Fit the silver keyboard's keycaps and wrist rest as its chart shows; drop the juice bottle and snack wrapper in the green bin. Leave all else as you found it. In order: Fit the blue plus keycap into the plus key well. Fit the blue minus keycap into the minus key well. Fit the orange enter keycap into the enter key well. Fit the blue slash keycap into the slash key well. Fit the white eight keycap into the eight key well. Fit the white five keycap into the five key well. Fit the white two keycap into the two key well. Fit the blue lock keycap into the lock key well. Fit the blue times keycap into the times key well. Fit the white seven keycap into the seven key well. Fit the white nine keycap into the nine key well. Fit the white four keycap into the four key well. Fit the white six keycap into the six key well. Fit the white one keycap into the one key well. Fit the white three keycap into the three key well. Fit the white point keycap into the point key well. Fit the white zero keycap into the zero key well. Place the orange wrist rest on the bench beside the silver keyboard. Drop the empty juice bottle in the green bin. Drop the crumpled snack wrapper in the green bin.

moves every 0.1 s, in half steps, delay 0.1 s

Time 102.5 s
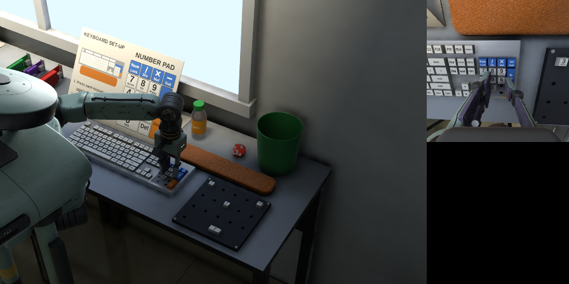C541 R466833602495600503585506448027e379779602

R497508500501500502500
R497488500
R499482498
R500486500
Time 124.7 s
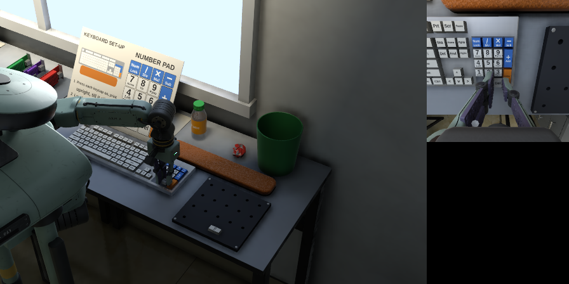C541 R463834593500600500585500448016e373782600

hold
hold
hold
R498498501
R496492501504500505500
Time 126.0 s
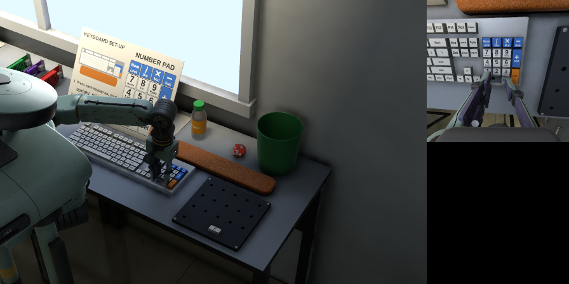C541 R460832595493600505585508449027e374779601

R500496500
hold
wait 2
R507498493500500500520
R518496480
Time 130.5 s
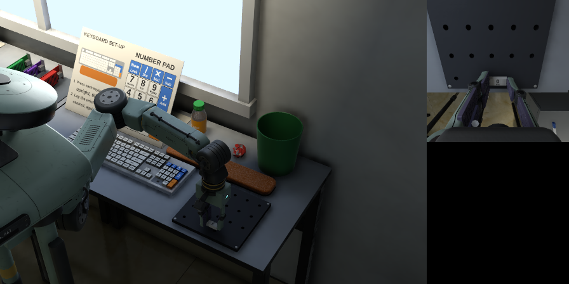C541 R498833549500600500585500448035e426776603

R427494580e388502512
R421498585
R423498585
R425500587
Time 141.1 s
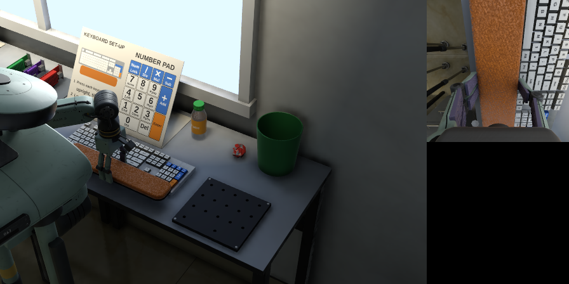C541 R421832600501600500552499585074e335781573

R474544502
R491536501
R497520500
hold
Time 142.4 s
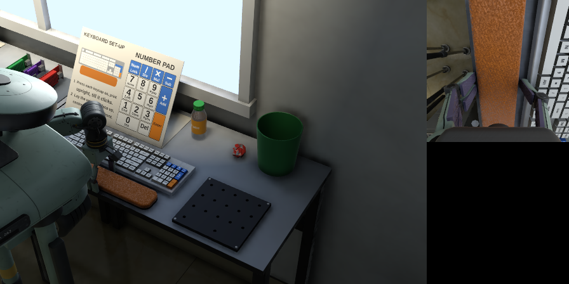C541 R413842600500600500552500585086e329786566

R500486500517500490500
R500482500525500484500
R502484499529500482500
R506490505522500486500
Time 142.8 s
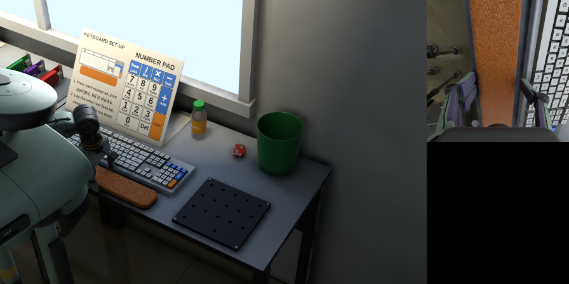C541 R413839600508599514551484584086e325788559

R511496515
R511500519
R512500521
R510500517
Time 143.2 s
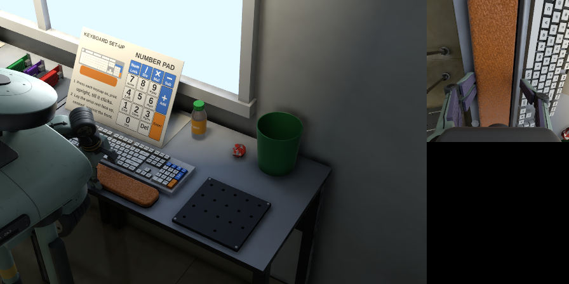C541 R415838603512597520550476583086e324790556

R507500513
R505500506
R502500503502500499500
R500500500
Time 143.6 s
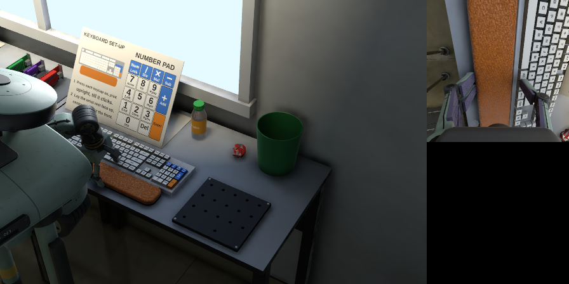C541 R416838605512597520550477583087e325790559

R496500495e495494489
R496486491
R497458492
R499454496
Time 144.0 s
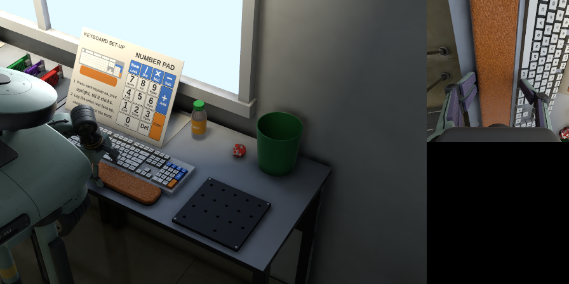C541 R415836603512597521550476583086e325789558

R499476498
hold
R500500500
hold
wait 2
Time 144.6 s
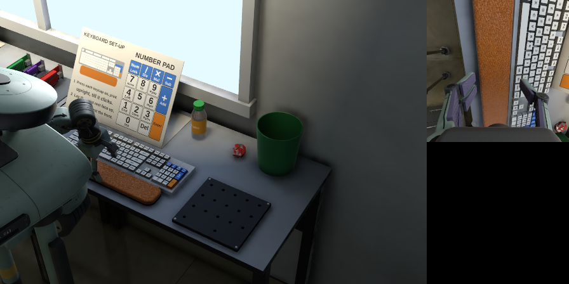C541 R415831603512597521550476583086e325786558

R504488502500500500469
R512472503500502500500
R537456510505512504500
R563448516510524507500e547448568
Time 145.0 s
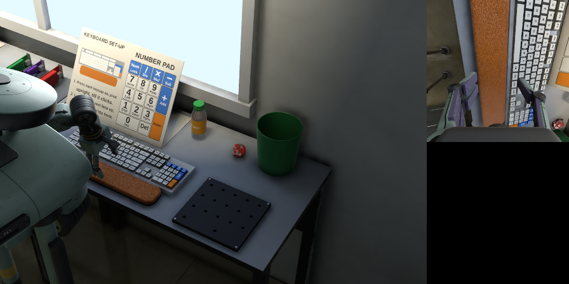C541 R417827604513597521552476582076e325785559

R585448518515536511500
R596450520519548513500
R596452524521554515500
R596454530523556515500e580454566
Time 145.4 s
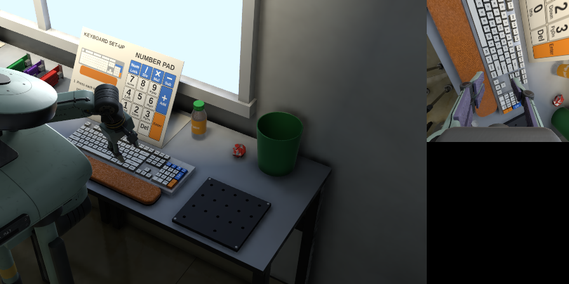C541 R435816608511595529575473560055e338774575

R589460534523556515500e572460552
R584460541525558514500e565470542
R577460548523558515500e556476533
R572456554523558515500e552478527
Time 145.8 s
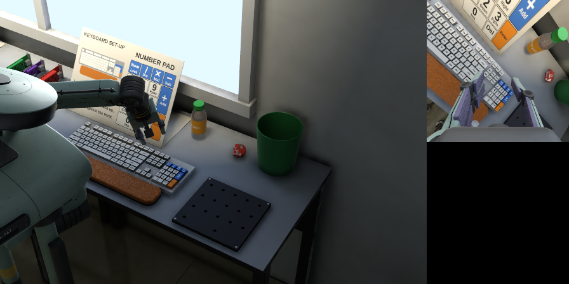C541 R454807616515591539595476519055e354765588

R571458560523558515500e549484524
R572456569526558516500e548488522
R570460576525554514500e547494520
R566466581521550512500e544498520
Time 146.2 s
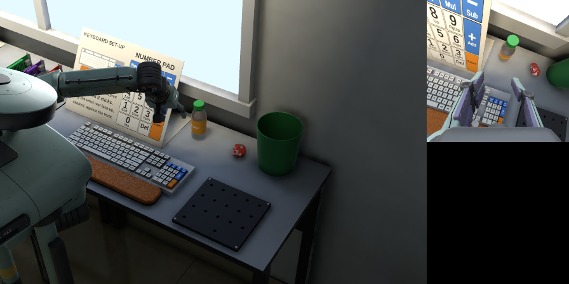C541 R470798629522586547596489474055e366761593

R560484583517540510500e545506522
R552504576513528508500e542514521
R535518551507514503500e528518514
R518522531504506499500
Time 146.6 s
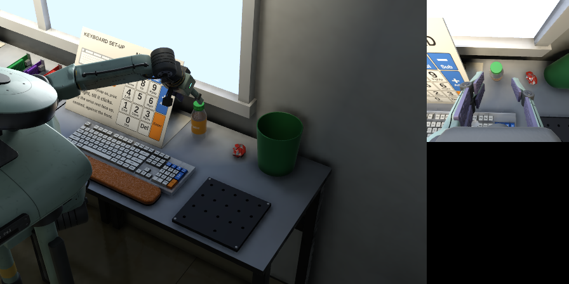C541 R482795645528583549586500449055e377762598

R504516512
hold
R498500501
hold
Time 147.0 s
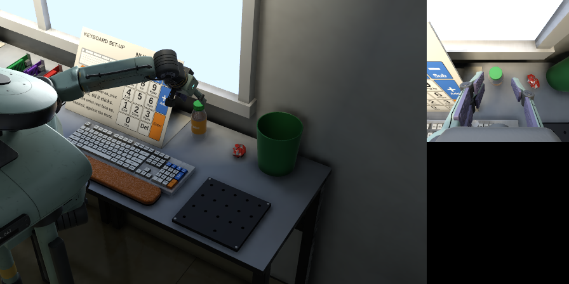C541 R484798647530582549585500448055e378764599

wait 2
R501508504
R504518512
R508532524
R511544532
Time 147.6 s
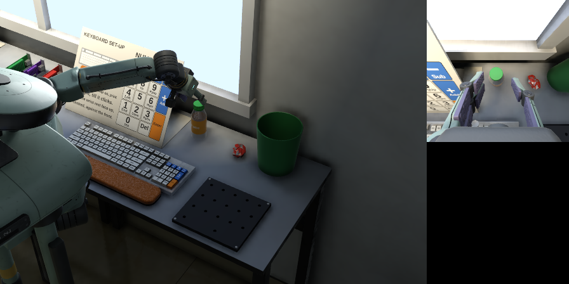C541 R484799648530582549585500448055e379765600

R514548529e517520510
R514544527
R511534519
R508522511
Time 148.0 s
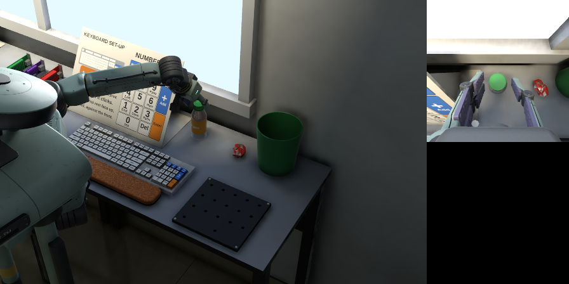C541 R486808654529582549586500448055e382770602

R505510506
hold
hold
hold
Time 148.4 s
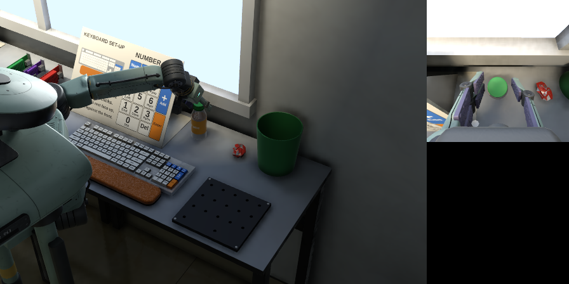C541 R488812657530582549585500448055e383772602

R499500498500498500475
hold
R500500500
hold
hold
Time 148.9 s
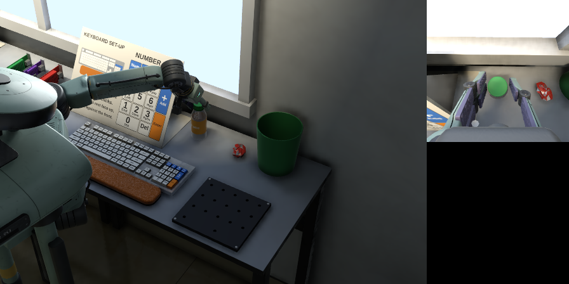C541 R488812656529582550586500449046e383772602

hold
R500500500
R500500500500500500495
R500492500
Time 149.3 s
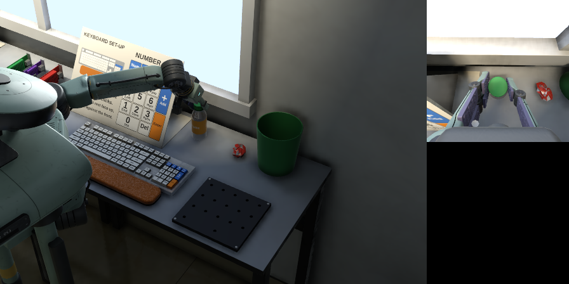C541 R488812657529582550586500449033e383772602

R502480499
R503458500
R501434502e508464494
R503412500e511452492
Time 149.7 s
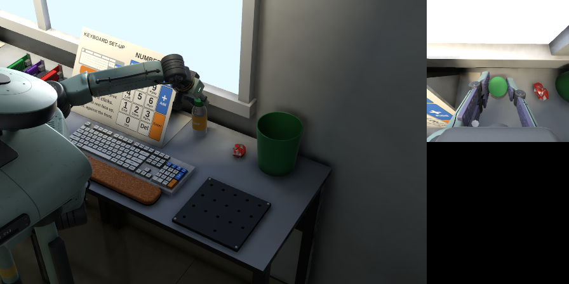C541 R488806657529582549586500449033e384770602

R506396498e517448490
R513392493e527448490
R522392486e537448490
R540404476500504500500
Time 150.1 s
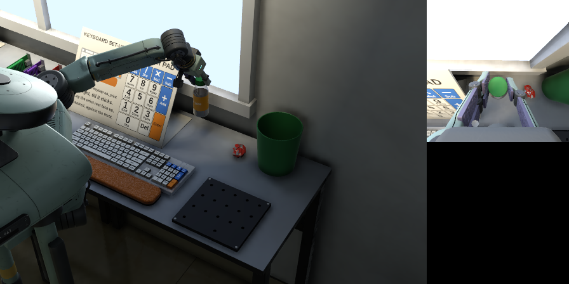C541 R490784656529582549586500449033e388759600

R560420464500510500500e563482501
R578442454500516500500e570494504
R587468447500520500500e568496502
R592484446502524499500e563494499
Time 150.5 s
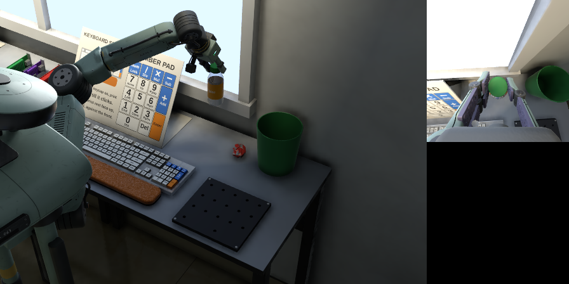C541 R501769649533582547582500443033e400754600

R599492446502526499500e569498497
R601496444500526500500e573502494
R600498440500526500500e573504492
R594500439502524499500e568502488
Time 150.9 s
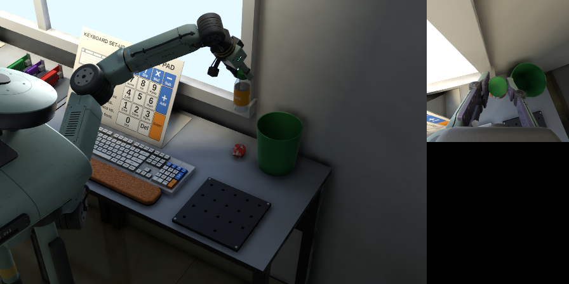C541 R524767635541582539569500427033e415753599

R593502440502522499500e570500484
R594504442499516498500e574500479
R592508443e577500474
R575530453502502499500e560510481
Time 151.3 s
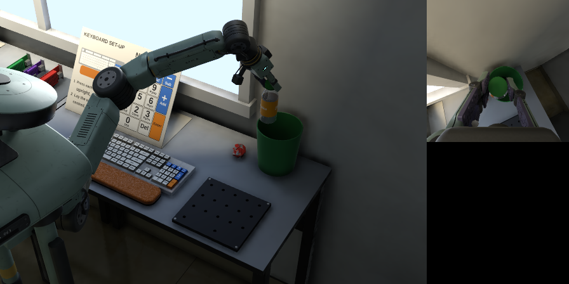C541 R542767624546582533559500419033e431753595

R548562468e529526499
R524592485e502542516
R507606500e488548524
R501610502e483552525
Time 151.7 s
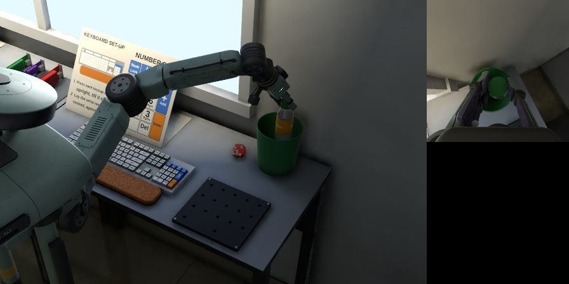C541 R553782617546582534558501419033e439758594

R499606498e485552521
R498594497e487546517
R499574498e491536511
R499550498e497524507
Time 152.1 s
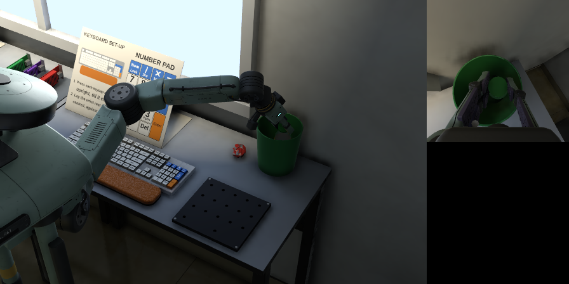C541 R553803617547582534558500419033e436768599

R500536500e498518504
R500522500e497510502
R500510500
R498502501
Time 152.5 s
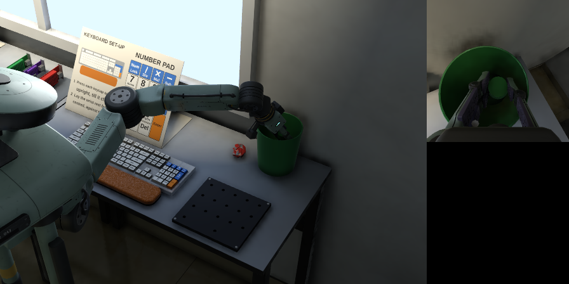C541 R554810617547582533558500419033e435773600

hold
R500500500
R502500499500500500514
R500500500500500500509
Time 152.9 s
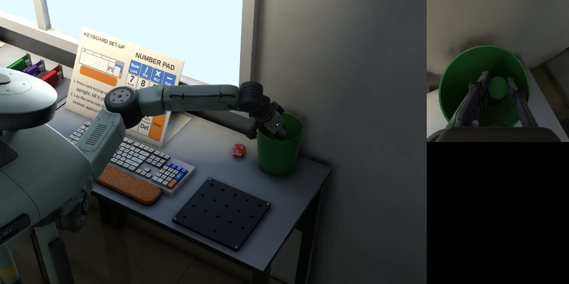C541 R553810617547582533558500419033e435773600

hold
hold
R499492498
R498480497
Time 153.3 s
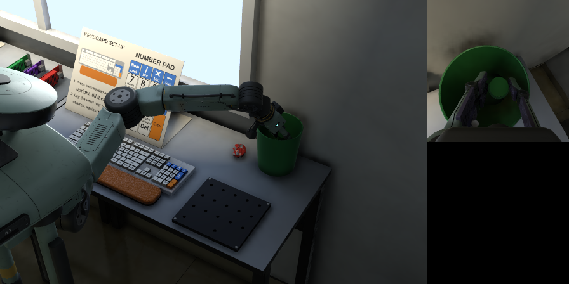C541 R553810617547582533558500419042e435773600

R495460496498498501500
R492438499497496502500
R476434508492490506500e499460491
R449448522487482509500e485464496
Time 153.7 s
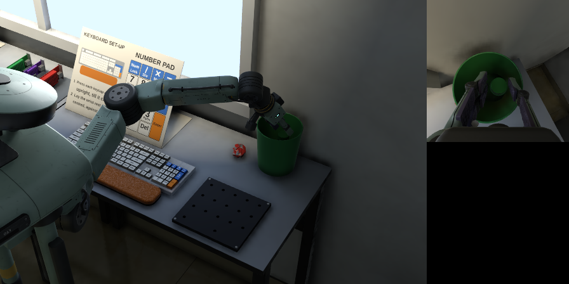C541 R552800616545583533560499420042e436769599

R427472538481474514500e477478502
R415494549473468517500e476488505
R412514552470466520500e482496506
R412536552469464522500e485508506
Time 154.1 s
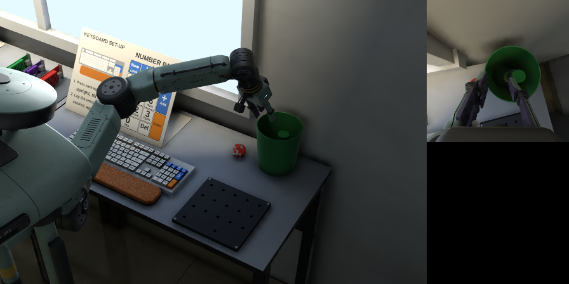C541 R538795623533590528572495431042e432764599

R426560541472464520500e493522507
R447584529474468519500e503536508
R472596516481478514500e507544507
R490596507490488507500e506542508
